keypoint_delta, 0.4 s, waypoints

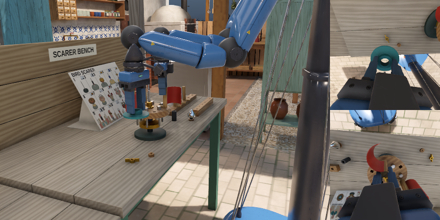R -12 267 1220, 2 100 -1, -16 0 -99, 19. L -99 259 941, 0 100 0, 60 0 80, 40. Base. Camera 464, 0 27 96, 100 2 0

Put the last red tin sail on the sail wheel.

R501505499498500489501500511 L500500500494500492506500508 B500500500
